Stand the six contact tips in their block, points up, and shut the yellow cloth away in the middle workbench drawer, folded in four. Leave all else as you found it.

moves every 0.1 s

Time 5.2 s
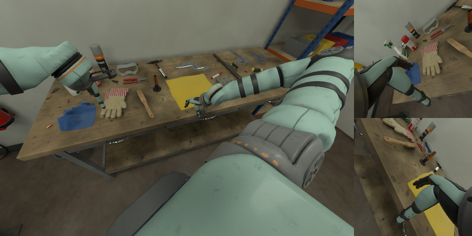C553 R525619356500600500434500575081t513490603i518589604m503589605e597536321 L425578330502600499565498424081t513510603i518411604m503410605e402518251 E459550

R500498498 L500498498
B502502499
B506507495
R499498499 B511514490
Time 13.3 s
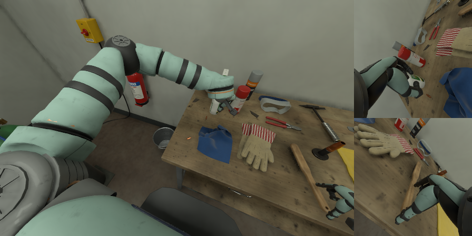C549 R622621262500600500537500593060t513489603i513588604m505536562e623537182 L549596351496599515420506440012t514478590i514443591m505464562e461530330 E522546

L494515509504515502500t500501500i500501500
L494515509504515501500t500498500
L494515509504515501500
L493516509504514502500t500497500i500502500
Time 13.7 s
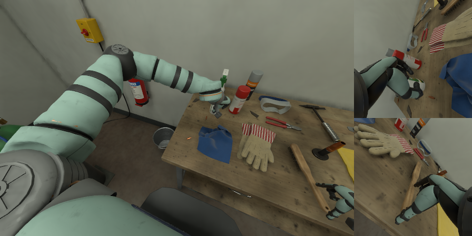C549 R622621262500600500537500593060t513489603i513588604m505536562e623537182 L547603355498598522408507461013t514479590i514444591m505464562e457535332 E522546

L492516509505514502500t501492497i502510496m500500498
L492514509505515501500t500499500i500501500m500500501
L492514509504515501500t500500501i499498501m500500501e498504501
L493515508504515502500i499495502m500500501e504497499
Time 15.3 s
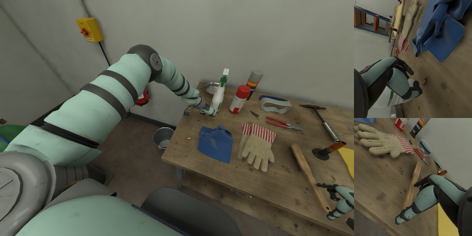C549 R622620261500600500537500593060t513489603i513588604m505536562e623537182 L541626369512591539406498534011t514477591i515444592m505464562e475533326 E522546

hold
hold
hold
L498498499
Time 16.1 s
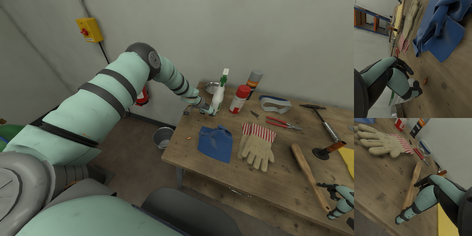C549 R622620261500600500537500593060t513489603i513588604m505536562e623536182 L540626369512591540406498534011t514477591i515444592m505464562e474532327 E522546

L499504501
L500506502
L500507503500499500500e499513502
L501508504e498514502
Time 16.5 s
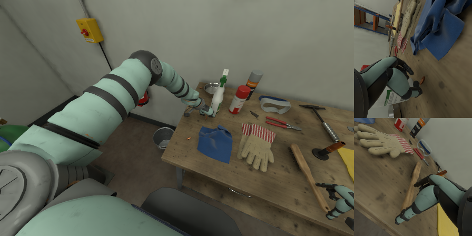C549 R622621262500600500537500593060t513489603i513588604m505536562e623538182 L541630371511591539406498533011t514477591i515444592m505464562e474537327 E522546

L501508503501499499500e502513501
L501509502e502513500
L502506504500499500500e502513500
L501508503500499500500
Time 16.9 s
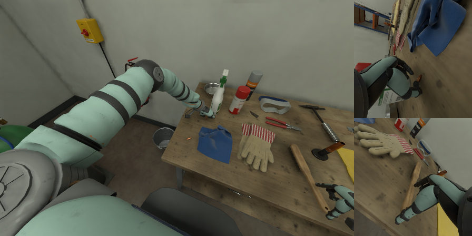C549 R622621262500600500537500593060t513489603i513588604m505536562e623538182 L542634373511591540405498532011t514477591i515444592m505464562e475542327 E522546

L500509501
L499506500
L499503500
L499501500
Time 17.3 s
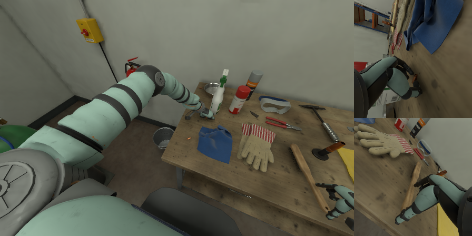C549 R622621262500600500537500593060t513489603i513588604m505536562e623538182 L542637373511591540405498532010t514477591i515444592m505464562e475546327 E522546

hold
hold
Lt501497500i500503500
L499499499t500495500i500505500e497504501
L499500499e497505502
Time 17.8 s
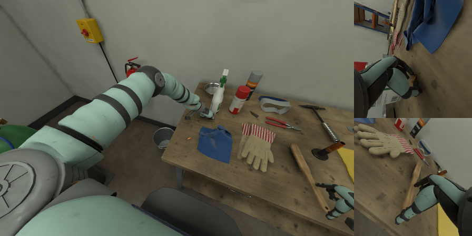C549 R622621262500600500537500593060t513489603i513588604m505536562e623538182 L543637373511591540405498532007t514475591i515446591m505464562e475547328 E522546

Lt500497500i500505500
Li501505500
Lt501499500
L498500500t501498500i501505501
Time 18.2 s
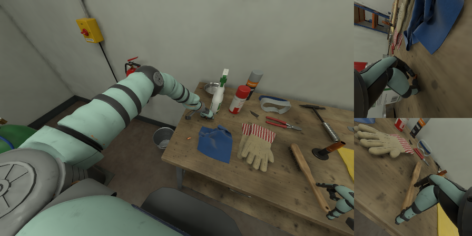C549 R622621262500600500537500593060t513489603i513588604m505536562e623537182 L543637373511591540405498532002t514472591i516452591m505464562e474546328 E522546

Lt500497500i500504501
Lt500496500i500504500
Lt500499499i500501499
Lt501497497i501503497m500500498
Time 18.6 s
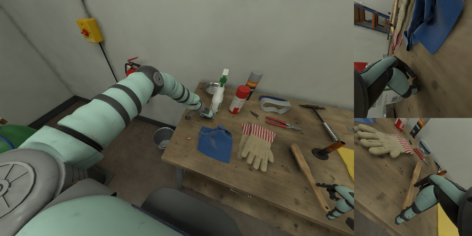C549 R622621262500600500537500593060t513489603i513588604m505536562e623537183 L543637373511591540405498532000t514471591i515454592m505464562e475546328 E522546

Li501503498m500500497
Lt501496498i501504498
Li500504499m500500497
L498497500
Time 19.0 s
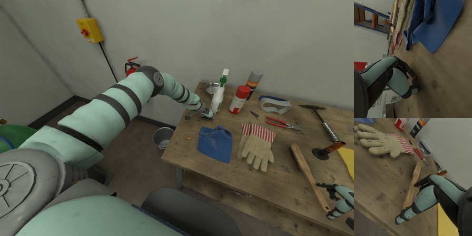C549 R622621262500600500537500593060t513489603i513588604m505536562e623537182 L543637373511591540405498532000t515471590i516454591m505464559e474546328 E522546

L498495500
L498492500m500500497
L499490500t500497499i500502499e497495501
L499489500m500499499
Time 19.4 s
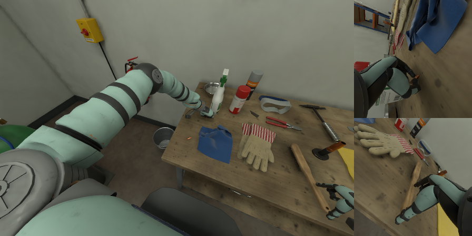C549 R622621261500600500537500593060t513489603i513588604m505536562e623537182 L542634373511591540405498532000t515471590i516454592m505464556e474544328 E522546

L498489500t500498499
L498489499m500500501
L499490499
L499490499
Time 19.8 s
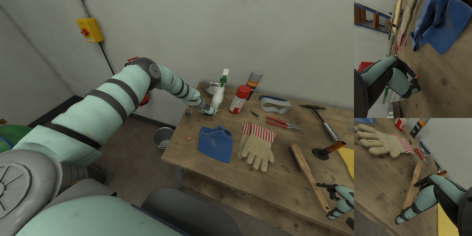C549 R622620261500600500537500593060t513489603i513588604m505536562e623537182 L542630373511591540405498532000t515471590i516454592m505463556e473541328 E522546

L499489498
L499488498
L498488498
L498491499
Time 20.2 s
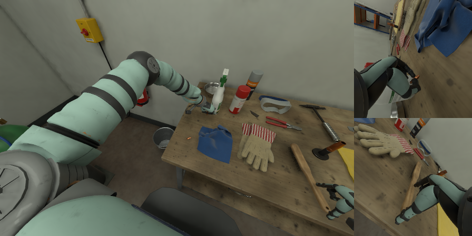C549 R622620261500600500537500593060t513489603i513588604m505536562e623537182 L542626373511591540405498532000t515471590i516454592m505463557e472536328 E522546

hold
hold
L499499499
hold
hold
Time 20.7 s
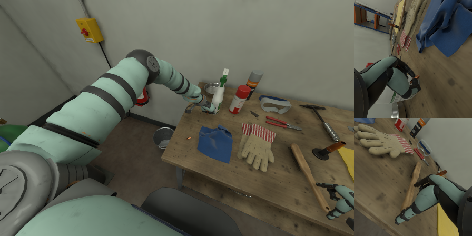C549 R622620261500600500537500593060t513489603i513588604m505536562e623537182 L543625373511591540405498532000t515471590i516454592m505463557e473536328 E522546

R495494504500499500500t500505501i500494501 L495496498498497498500
R490490510500498500500t500509500i500489495 L491492497495495495500
R486485515500497500500t500512495i500488491 L489489496492493493500
R484483519500496500500t500513488i500491488 L487488495491491492500
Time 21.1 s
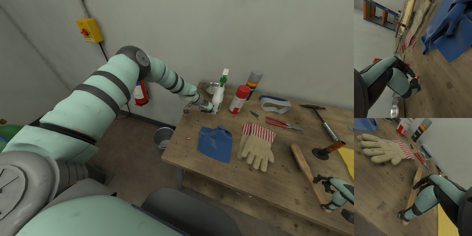C549 R618616267499600500534500594042t513501602i513573599m505536562e624538184 L539622372515593533403508523000t515471590i516454592m505463557e466534330 E522546

R484483521500496499500t500512487i500492489 L486489495491491491500
R484484522500496500500t500511491i500490494 L486489496490491491500i501503498
R484484523501496500500t501511496i501490497 L486488495490491491500
R483483523501496500500t501510498i501490499 L486487493490491490500t500497499i501504498
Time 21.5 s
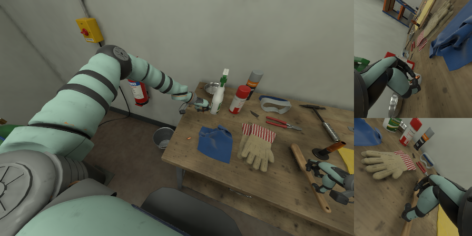C549 R611610277500600500528500596022t513515591i514562591m505536562e626548188 L533617369524595522403523506000t515471590i516454591m505463557e453534332 E522546

R482483521500496500500t501510499i501495500 L485487493490491490500m500500499
R482484519500496500500i501495500 L485487494490491491500t500496499
R478487518501495500500t499497500i500498499 L485487494490491491500i500504498m500499498
R474491517501494500500t500504498i501490496m500500498 L485488493490491490500
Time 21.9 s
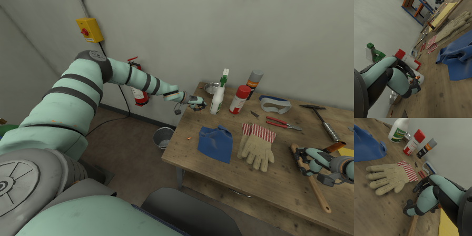C549 R603604286500600500521500598014t514520590i514557591m505536562e629556197 L527612367535593512408536487000t514471591i516455591m505463555e437537332 E522546

R472496516500494500500t500499500i500499500m501500500 L485488492491490491500
R472498515500495500500t501502500m500500501 L486487492491490491500
R472499515500494500500t500502500i500499501m500500501 L486488493490491490500
R473499514500494500500t501510497i502490496m500500498 L486490495490491490500
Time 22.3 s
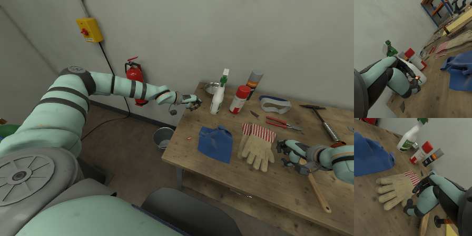C549 R591604293500600499512501599009t514523590i515554591m505536562e629565209 L521607364546589505417545468000t514471591i516455591m505462554e421547329 E522546

R474499514501494500500t500500501i500501501m500501500 L485492496490491491500
R474498514501494500500t500498501m500500501 L484494497491491491500
R474498513500494500500 L485495498491491490500
R473499512500494500500 L484495499490490490500
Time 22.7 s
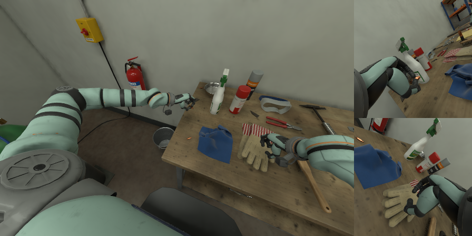C549 R580604300500600500503500600010t514523590i515555592m505536563e627572221 L515605363557582499429549449000t514471591i516455591m505462554e409560323 E522546

R473500512500494501500 L484495499490490490500
R472500512500494501500 L484495499491491490500
R472499513501494500500 L485495500491491491500
R473499514501494500500 L486495500491490491500
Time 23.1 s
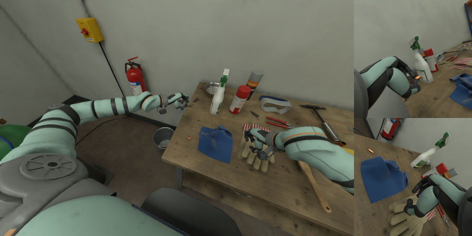C549 R568604306500600500494500600011t514523590i515556592m505536563e622576234 L508603363568573497445549433000t514471591i516455591m505462554e401571315 E522546

R473499514500494500500 L486495499491490491500
R472499515500494500500 L485495498490491491500
R472500514501494500500e482510524 L485495498490491490500
R473500511501494500500e482510521 L484495499491490490500
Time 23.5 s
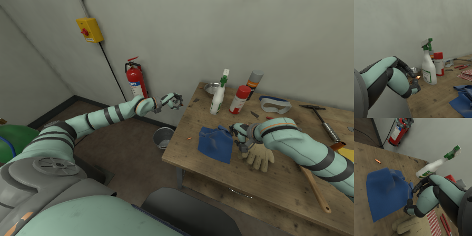C549 R555605313500600500484500599011t514523590i515556592m505536563e616580246 L501602363578562498463544418000t514471591i516456591m505462554e396582305 E522546

R473500511500494501500 L485495499491490491500
R473501513500494501500 L485496499491490491500
R473500515501494500500 L486495499491490491500
R473500514501494500500 L486495500491491491500
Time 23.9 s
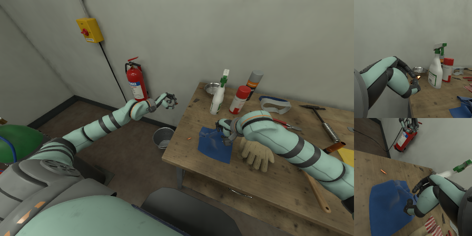C549 R543606320500600500475500597011t514523590i515556592m505536563e607582256 L494600363586551502481535408000t514471591i516456591m505462554e395592295 E522546

R474501513501494501500 L486494499491491491500
R474501512501494500500 L486495498490490491500t500495497i500502499
R473502511500495500500 L486495498490490491500i500503499
R473505511500496501500 L486495499491490491500
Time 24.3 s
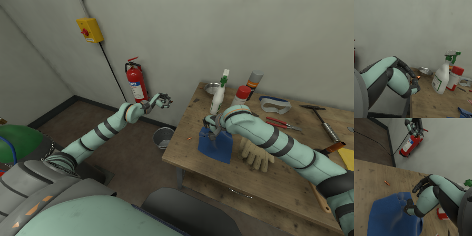C549 R531608326500600499467501594011t514523590i515556592m505536563e599583265 L488598363592539508500522402000t514470591i516455592m505462554e396600286 E522546

R474510508501497501500 L486495499491490491500
R475514505501498500500 L487495499491491491500i501504498
R478518504 L487495500491491491500t501496498
R480520505 L486494500491490491500t501497499i501503498
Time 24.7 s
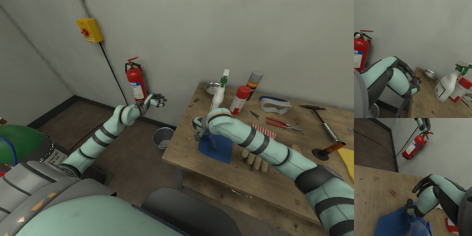C549 R521615330500600499465501594011t514523590i515556592m505536563e589586269 L482596363595528517516506401000t514470590i516455592m505462554e399607279 E522546

R480520504 L486494499491490492500m500500501
R481519504 L487494498491491492500m500501502
R485515502 L490495498493493493500
R490509501 L493497498495495495500i500502499
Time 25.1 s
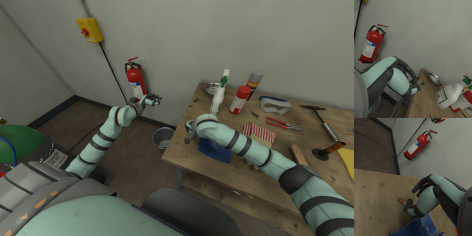C549 R513623332500600499465501594011t514523590i515556592m505536563e581591270 L476594363595519526528491404000t514470591i516455592m505463556e402611274 E522546

R496504500
L500498499
L501498499
hold
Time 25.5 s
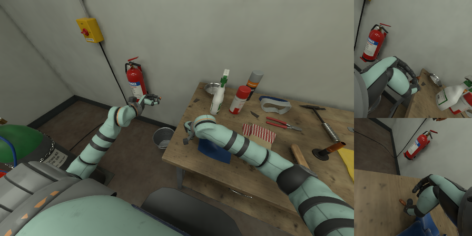C549 R512624332500600500465500594011t514523590i515556592m505536563e580591270 L476594363594519527529490405000t514469590i516455592m505463556e402611273 E522546

hold
hold
L502498498
R501497498 L503498498
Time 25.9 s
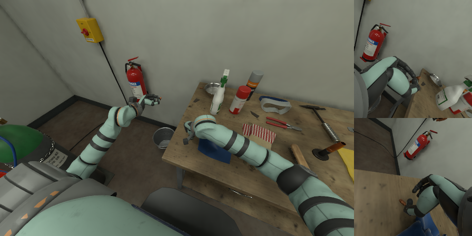C549 R512624332500600500465500594011t514523590i515556592m505536563e580591270 L476594363594519527529490405000t514469590i516455592m505463556e403612273 E522546

L503498498
hold
hold
L503499500501501501500
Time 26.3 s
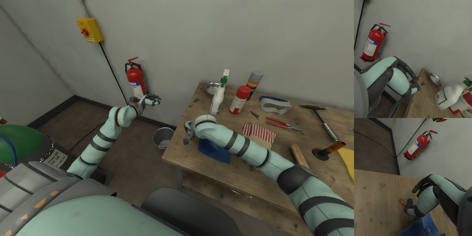C549 R512624332500600500465500594011t514523590i515556592m505536563e580591270 L476594363595519527529490405000t514469590i516455592m505463556e403612273 E522546

L520504505504505503500
L539509510507510506500
L547511512509513508500
L548511511510514508500
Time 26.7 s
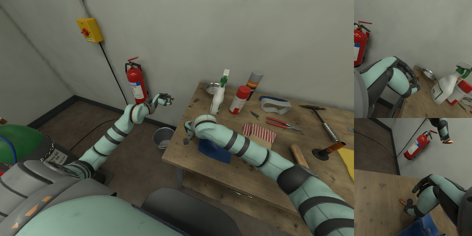C549 R512624332500600500465500594011t514523590i515556592m505536563e580591270 L493599368596525514514503401000t514469590i516455592m505463556e408611283 E522546

L548512510509514508500i500503498
L547512510509514508500
L541510508510514508500t501497499i501504498
L533508506510514508500t500497499m500499499
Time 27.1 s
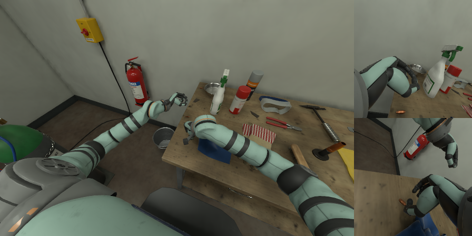C549 R512624332500600500465500594011t514523590i515556592m505536563e580591270 L512605372593536498491518402000t515468590i516458590m505463556e414604299 E522546

L521507503509514508500
L511506500509513508500t500497499m500499498e492458533
L505505498508512506500i500502499e493451533
L503505498507510506500m500500499e497434537
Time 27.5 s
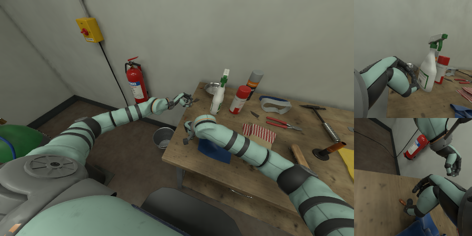C549 R512624332500600500465500594011t514523590i515556592m505536563e580591270 L518609372588545485470528409000t514467590i516458590m505462554e412587314 E522546

L500504501506507506500i500503499e505429535
L499504500507509506500e513440527
L500505498508513508500e518455520
L501505497509514509500t501497499e521467515
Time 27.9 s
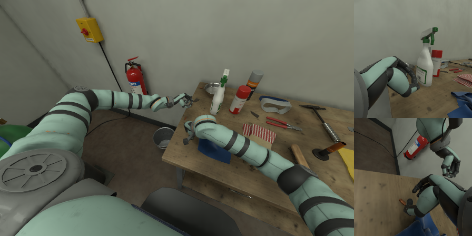C549 R512624331500600500465500594011t514523590i515556592m505536563e580591270 L517612373580556478453535419000t514467590i516458591m505462554e417562326 E522546

L502506497509514509500
L503507497509514509500
L503507497509514508500
L503506498509514508500
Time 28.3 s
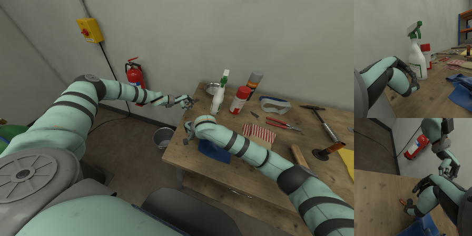C549 R512624332500600500465500594011t514523590i515556592m505536563e580591270 L518616372567568471433539437000t515467590i516458591m505462554e426554330 E522546

L504507499510513509500
L505507498510513508500
L505506496509514508500
L505506496509514508500
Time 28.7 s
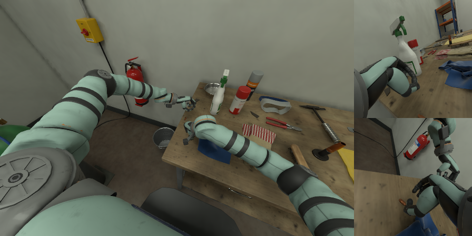C549 R512624332500600500465500594011t514523590i515556592m505536563e580591270 L519620372551580470417537458000t515467590i516458591m505462554e435551332 E522546

L504507497510513508500
L503507498510513508500
L504506498509513508500
L504506497509513508500
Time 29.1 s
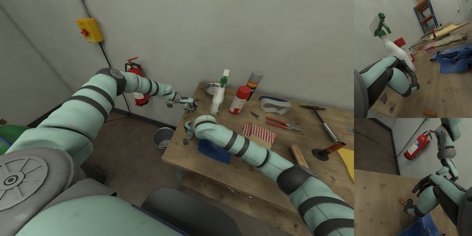C549 R512624332500600500465500594011t514523590i515556592m505536563e580591270 L520624372536589473407531482000t515467590i516458591m505462554e444550333 E522546

L503508497509514508500
L503509497510514508500
L503509496510513508500
L503509495509513508500
